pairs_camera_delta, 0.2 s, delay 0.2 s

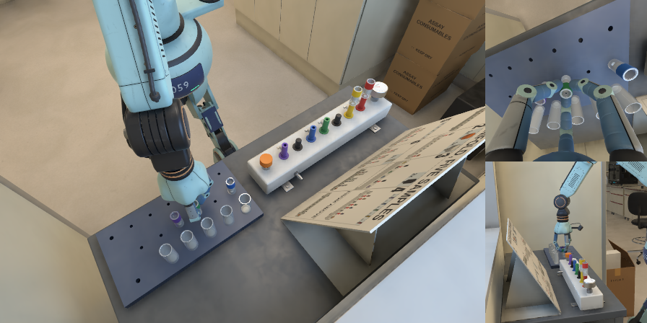R -103 92 608, 5 55 83, 96 20 -19, 14, tips 0 -15 146, 12 7 146, -14 8 146. Base. Camera 592, -5 -55 -83

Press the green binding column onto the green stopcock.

position x=+0 y=+0 z=+0 grip=-13 thumb thumb_x=+0 thumb_y=+16 thumb_z=-9 index index_x=-20 index_y=-11 index_z=-13 middle middle_x=+20 middle_y=-12 middle_z=-13 | base forward=+0 left=+0 turn_left=+0.0
